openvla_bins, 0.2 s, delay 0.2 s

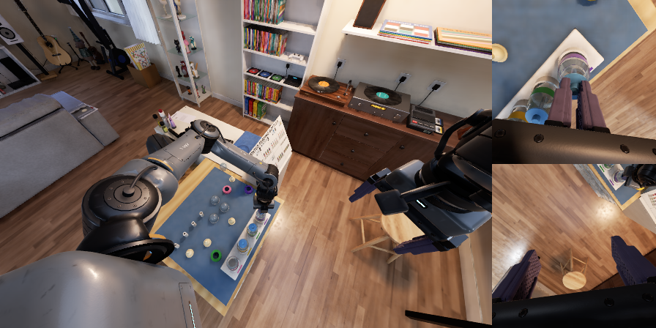R 253 105 311, 0 58 81, -42 -74 53, 94. L 82 235 843, 0 59 81, 100 -2 1, 13. Base. Camera 1738, 0 -58 -81

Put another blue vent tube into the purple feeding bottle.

128 128 128 128 128 128 255 128 130 131 128 128 128 21 128 128 128
